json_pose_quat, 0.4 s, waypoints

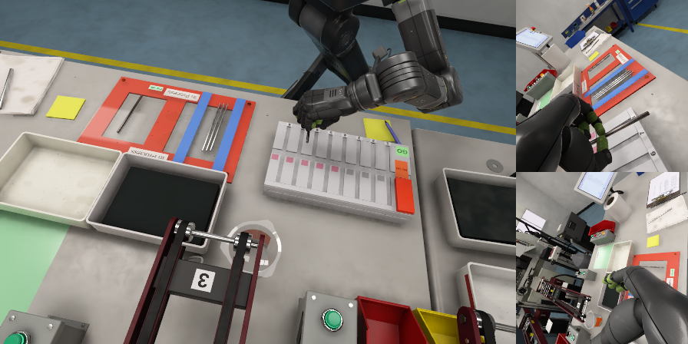R 389 98 490, 33 92 -19, 83 -38 -40, 96, tips 15 -12 123, 21 106 124, 4 106 125, -13 107 122, -28 104 102. L 367 389 107, 11 -11 -99, -70 69 -15, 0, tips 18 -37 106, 19 -53 108, 7 -45 63, -10 -42 56, -22 -42 51. Camera 757 706 641, -35 -43 -83, -82 56 5
{"right": {"position": [0.389, 0.098, 0.490], "rotation": [0.468, -0.710, -0.300, -0.433], "gripper": 0.096, "thumb": [0.015, -0.012, 0.123], "index": [0.021, 0.106, 0.124], "middle": [0.004, 0.106, 0.125], "ring": [-0.013, 0.107, 0.122], "little": [-0.028, 0.104, 0.102]}, "left": {"position": [0.367, 0.389, 0.107], "rotation": [0.030, -0.385, 0.919, -0.072], "gripper": 0.000, "thumb": [0.018, -0.037, 0.106], "index": [0.019, -0.053, 0.108], "middle": [0.007, -0.045, 0.063], "ring": [-0.010, -0.042, 0.056], "little": [-0.022, -0.042, 0.051]}}

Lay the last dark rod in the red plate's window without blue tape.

{"right": {"position": [0.390, 0.098, 0.490], "rotation": [0.468, -0.710, -0.300, -0.432]}, "left": {"position": [0.466, 0.287, 0.165], "rotation": [0.048, -0.384, 0.915, -0.113], "thumb": [0.018, -0.042, 0.103], "index": [0.020, -0.048, 0.106], "ring": [-0.011, -0.042, 0.056], "little": [-0.022, -0.042, 0.050]}}
